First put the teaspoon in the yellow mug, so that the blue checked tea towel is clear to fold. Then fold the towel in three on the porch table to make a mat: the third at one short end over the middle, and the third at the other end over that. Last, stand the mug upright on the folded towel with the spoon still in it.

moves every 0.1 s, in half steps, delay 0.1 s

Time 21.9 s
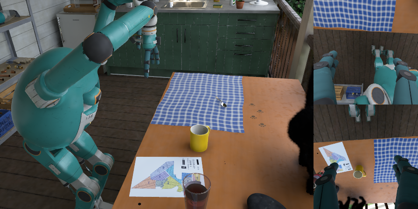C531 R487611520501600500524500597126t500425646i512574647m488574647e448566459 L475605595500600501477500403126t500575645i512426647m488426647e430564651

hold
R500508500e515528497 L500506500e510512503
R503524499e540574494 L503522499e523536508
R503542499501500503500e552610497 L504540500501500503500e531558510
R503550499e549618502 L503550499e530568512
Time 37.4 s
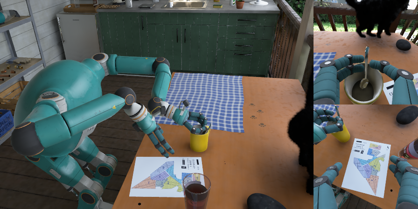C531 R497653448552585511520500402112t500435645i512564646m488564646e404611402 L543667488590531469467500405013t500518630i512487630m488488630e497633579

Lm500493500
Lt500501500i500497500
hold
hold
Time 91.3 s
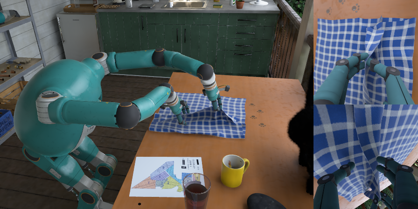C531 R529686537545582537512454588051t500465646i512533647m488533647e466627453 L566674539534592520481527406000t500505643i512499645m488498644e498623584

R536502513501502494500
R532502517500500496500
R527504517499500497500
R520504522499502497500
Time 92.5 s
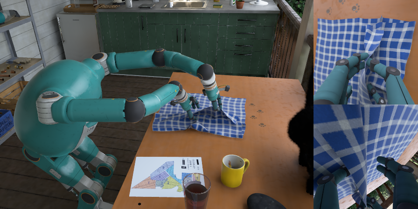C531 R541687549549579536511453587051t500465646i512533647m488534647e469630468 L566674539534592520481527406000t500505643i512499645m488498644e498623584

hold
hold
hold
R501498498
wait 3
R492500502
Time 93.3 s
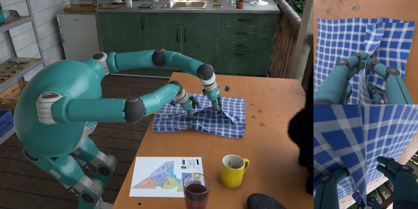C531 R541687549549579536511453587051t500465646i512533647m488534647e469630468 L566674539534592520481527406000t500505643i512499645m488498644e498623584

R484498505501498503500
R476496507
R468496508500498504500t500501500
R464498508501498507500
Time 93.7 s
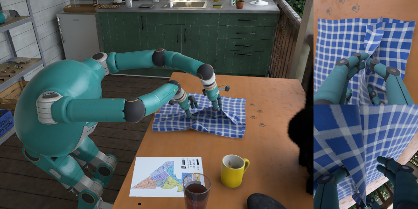C531 R537686550548580537511452587051t500465646i512533647m488534647e469629466 L566674539534592520481527406000t500505643i512499645m488498644e498623584

R463500509502498508500i500499500m500499500e497490489
R461500508502498508500t500501500
R459500507501498507500
R459502507501498507500t500505499i500496499m500496499
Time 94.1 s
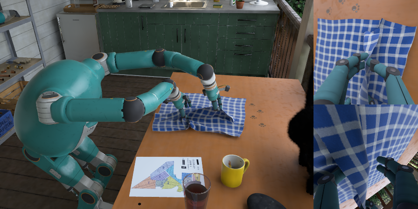C531 R528686552543582539513452587050t500466646i512533647m488533647e469627464 L566674539534592520481527406000t500505643i512499645m488498644e498623584

R460502506502498508500t500502500i500498500m500497500
R460500506501498510500t500507499i500495499m500495499
R462500507499498511500t500501500i500499500m500499500
R460500510497498510500t500505499i500496499m500497499
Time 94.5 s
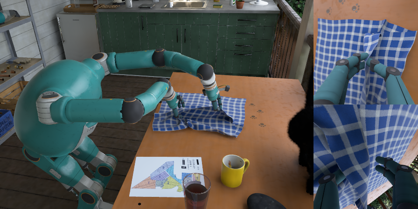C531 R519686553537584540514452587042t500471645i512530646m488529646e468627462 L566674539534592520481527406000t500505643i512499645m488498644e498623584

R460500510497498510500t500499500i500500501m500500501
R461500508496498511500t500499501i500500501e501488507
R462500507496498511500t500499501e501488507
R469500506496500507500i500499500m500499500e501490507
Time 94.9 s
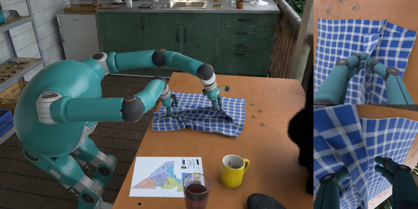C531 R511686555530587538517456588041t500471645i512529647m488529647e468625464 L566674539534592520481527406000t500505643i512499645m488498644e498623584

R477500504497500505500
R487500502
hold
hold
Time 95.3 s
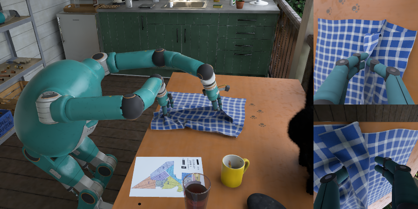C531 R506686556527589537518458589040t500471646i512528647m488528647e468624464 L566674539534592520481527406000t500505643i512499645m488498644e498623584

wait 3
R500498500
R502494501499500502500
R503488504496500503500
R504486505495500502500
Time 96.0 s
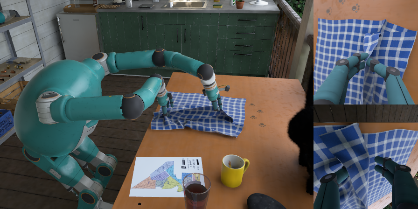C531 R507685556526589537518458589040t500471646i512528647m488528647e469624465 L566674539534592520481527406000t500505643i512499645m488498644e498623584

R503486504t500501500
R501492503497500501500t500506499i500495499m500495499
R502496501t500504500i500496500m500496500
R501500498497500501500t500506498i500495499m500495499
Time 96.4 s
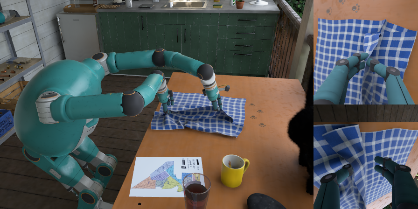C531 R507683557525591534519461590035t500474645i512526646m488526646e469622467 L566674539534592520481527406000t500505643i512499645m488498644e498623584

R499502497t500514495i500489497m500489497
R498504495497500501500t500501500i500499500m500499500
Rt500506499i500495499m500495499
R500502496497500501500t500497503i500501502m500501502
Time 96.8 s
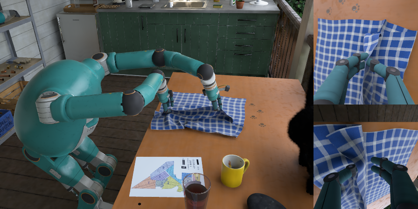C531 R507683556525591532519463591021t500481643i512520645m488520645e469622467 L566674539534592520481527406000t500505643i512499645m488498644e498623584

R498502495496500500500t500502500i500498500m500498500
R498502495t500511496i500491497m500491497
R500502496497500501500t500503501i500496501m500496501
R500504496497502501500
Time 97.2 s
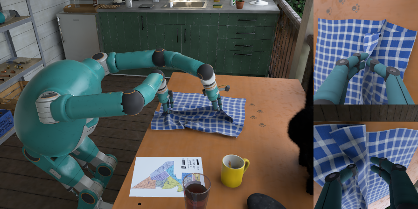C531 R507684555525592530519465592011t500487642i512515644m488515644e469622467 L566674539534592520481527406000t500505643i512499645m488498644e498623584

R498502495497502501500t500498503i500500502m500500502
R498502495497500501500t500502501i500496500m500496500
R500502496497500501500t500503499i500497499m500497499
R500502496497500501500t500512494i500490496m500490496
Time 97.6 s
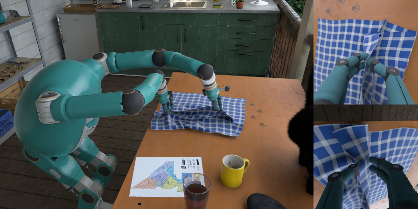C531 R507684554525593528520467592010t500487645i512513646m488513646e469621467 L566674539534592520481527406000t500505643i512499645m488498644e498623584

R498502495497500501500t500504500i500496500m500496500
R498502495497500501500
Rt500498503i500500502m500500502
Rt500502501i500497501m500497501
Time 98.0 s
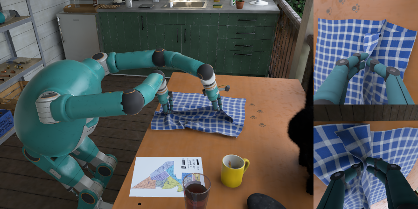C531 R506685553524593526520469593000t500491645i512509646m488509646e469621467 L566674539534592520481527406000t500505643i512499645m488498644e498623584

R500500500t500504500i500496500m500496500
Rt500504500i500495500m500495500
Rt500504500i500495500m500495500
Rt500505500i500494500m500494500
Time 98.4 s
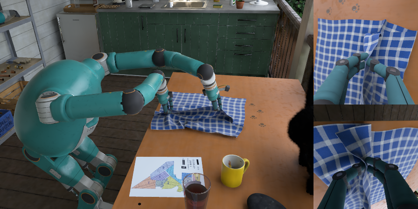C531 R506685553524593526520469593000t500493646i512506647m488507647e469621467 L566674539534592520481527406000t500505643i512499645m488498644e498623584

Rt500505498i500496498m500496498
Rt500518491i500486493m500486493
Rt500529482i500477487m500477487
Rt500532479i500474485m500473485
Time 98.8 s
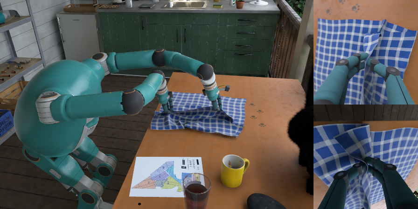C531 R506685553524593526520469593000t500495646i512505647m488505647e469621467 L566674539534592520481527406000t500505643i512499645m488498644e498623584

Rm500474485
hold
hold
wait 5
L501508498
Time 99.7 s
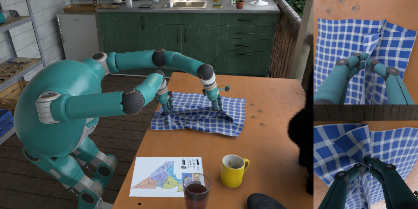C531 R506685553524593526520469593000t500496645i512503647m488504647e469621467 L566674539534592520481527406000t500505643i512499645m488498644e498623584

L500516496503500499500
L498526495508500498500
L498534495508500498500
L499538493508498498500
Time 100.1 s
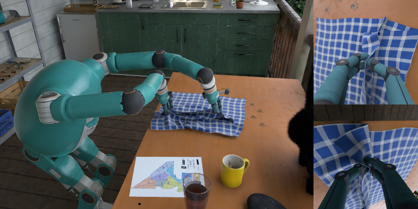C531 R506685552524593526520469593000t500496645i512503647m488504647e469621467 L566680538535591523481531407000t500506643i512499645m488498644e498626582

L499536493508498498500
L499530493508500498500
L502520496505500498500
L501510498504500497500t500483490i500514492m500511494
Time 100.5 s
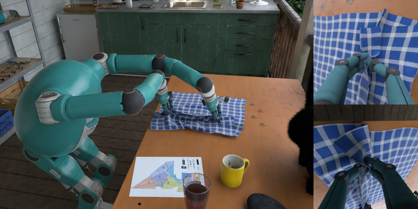C531 R506685553524593526520469593000t500496645i512503647m488504647e469621467 L566686537536589528483536409000t500506643i512499645m488498644e497629578

L500504500504500497500t500496498i500500498m500499499
L501500503503500499500t500507502i500489501m500490502
L502500505t500508503i500489502m500490503
L501500507t500513503i500485502m500488503
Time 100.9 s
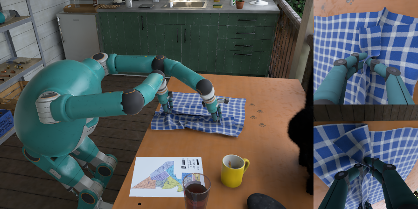C531 R506685553524593527520469593000t500496645i512503647m488504647e469621467 L566686538537588530483538409002t500510644i512491646m488490645e497629577

L501500507t500508501i500492501m500494501
L502498505t500507500i500493500m500494500
L500500504t500502500i500498500m500497500
L500500504t500504500i500496500m500495500
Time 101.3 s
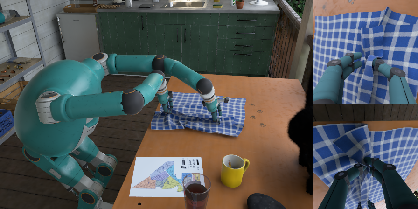C531 R506685553524593527520469593000t500496645i512503647m488504647e469621467 L567686539537588530483538409019t500519646i512482647m488483647e497629579

L502500505i500496500m500496500
L508500502t500503500
L513500501t500503500i500497500m500497500
L522500498499500497500i500498500
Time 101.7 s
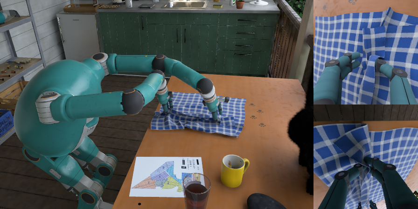C531 R506685553524593526520469593000t500496645i512503647m488504647e469621467 L568686540537588530483538409026t500522646i512479647m488479647e497629579

L528500499498500495500t500503500i500497500m500497500
L530500498498500495500i500498500
L531500497499502493500t500502500
L530500496497502489500
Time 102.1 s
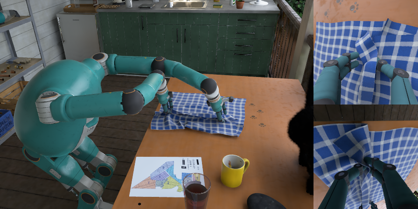C531 R506685553524593526520469593000t500496645i512503647m488504647e469621467 L575686539541587529484538409032t500525646i512476647m488476647e496631573

L529500498494504485500i500499500m500499500
L529500498495504484500
L530500496495504484500
L523500495495502488500
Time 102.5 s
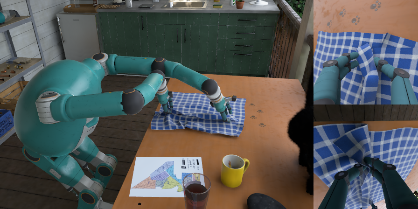C531 R506685553524593527520469593000t500496645i512503647m488504647e469621467 L581686538551582525486537408033t500526646i512475647m488475647e496632574

L515500497496502491500
L508500498
hold
hold
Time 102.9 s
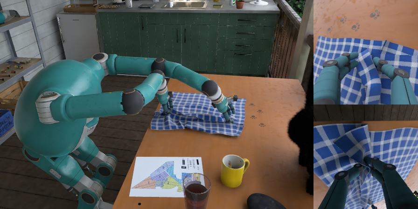C531 R506685553524593527520469593000t500496645i512503647m488504647e469621467 L583686538554581523486536408033t500526646i512475647m488475647e497632574

hold
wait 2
L496494507501500503500t500499500i500501500m500501500
L493490512501498507500t500494499i500505499m500504499
L495494509t500496500i500504500m500504500
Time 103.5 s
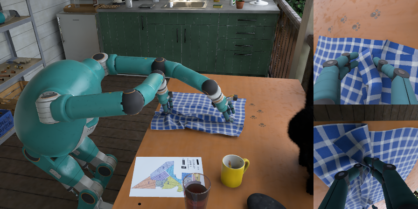C531 R506685553524593526520469593000t500496645i512503647m488504647e469621467 L583685539552582524486536408031t500524646i512476647m488476647e497631575

L497500501t500493498i500506499m500506499
L499504497499500502500t500484494i500513496m500513496
L500502496t500496500i500505500m500505500
L498502495497502501500t500501502i500500501m500500501
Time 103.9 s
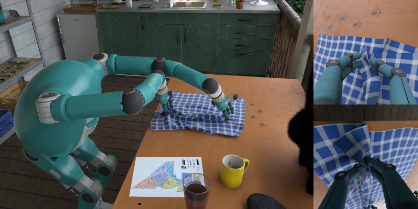C531 R506685553524593526520469593000t500496645i512503647m488504647e469621467 L582685539551583523486535407008t500512642i512486645m488486644e497631574

L498502495t500499500i500502500m500502500
L500502496t500500501i500501501m500501501
L500502496498500499500t500496499i500503499m500503499
L500502496497500501500t500489496i500509497m500509497
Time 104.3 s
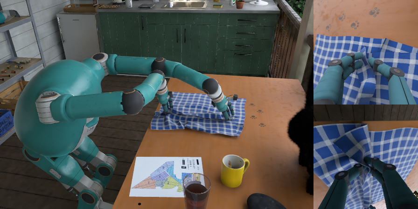C531 R506685552524593527520469593000t500496645i512503647m488504647e469621467 L582686538551583522485533407010t500514644i512486646m488486646e497632575

L500502496t500498502i500504501m500503501
L498502495t500500502
L498502495498500499500t500501503i500500502m500500502
L500502496497500501500t500497501i500504501m500504501
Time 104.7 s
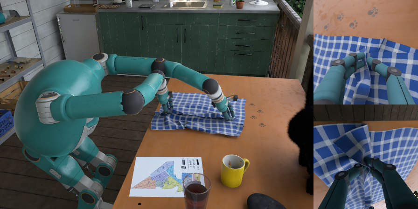C531 R506685552524593527520469593000t500496645i512503647m488504647e469621467 L582686537551584521485532407003t500510645i512490647m488489647e497632574

L500502496t500496500i500505500m500505500
Lt500495500i500505500m500505500
Lt500495500i500506500m500506500
Lt500494500i500507500m500506500
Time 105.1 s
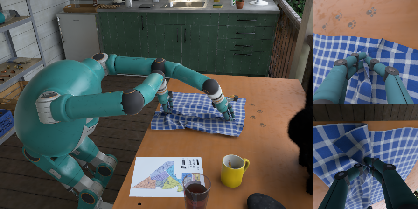C531 R506685553524593527520469593000t500496645i512503647m488504647e469621467 L582686536550584520485531406000t500507646i512494648m488494647e496632573

Lt500496498i500505498m500503498
Lt500482491i500515492m500514493
R500498500 L500496500t500471482i500524486m500523487
R498490499497500501500 L499488497497502501500t500467477i500529483m500526485
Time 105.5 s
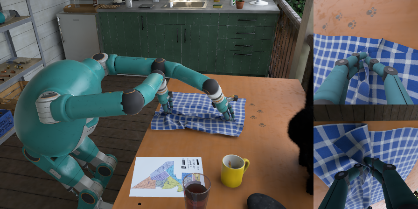C531 R506685553524593526520469593000t500496645i512503647m488504647e469621467 L582686536550584520485532406000t500504646i512495648m488497646e496632573

R496478495495500502500 L499476493495502502500
R492468493493500501500 L500464491493502501500t500470479
R490460492492502502500 L500456488490502501500t500470479
R490458492489502503500e493460512 L501452487489502503500
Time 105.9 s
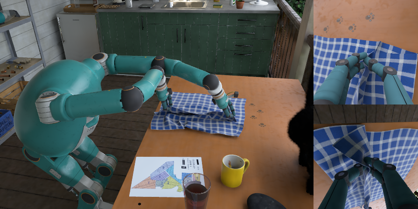C531 R505678551523595522521473594000t500496645i512503647m488504647e468617468 L582679534550585515483526405000t500503645i512495648m488498646e497628575

R490460492491500504500e494466511 L500454488491502504500
R494468494495500502500 L499464490492502502500
R496480495496500500500 L499476493
R498492499 L499492497
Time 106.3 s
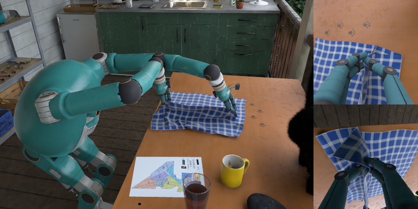C531 R504671550522596517521478595000t500496645i512503647m488504647e467611470 L582671532548587509481520404000t500503645i512495648m488498646e496625574

hold
hold
hold
hold
